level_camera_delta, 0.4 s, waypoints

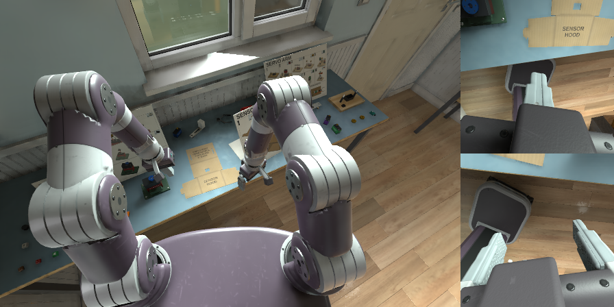R 84 782 388, 1 100 0, 74 0 68, 94. L -224 706 379, 16 99 6, 97 -17 18, 0. Base. Camera 944, 0 84 55, 100 0 0

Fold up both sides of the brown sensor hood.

R464556565500426501500 L480578526504489482501 B500500500
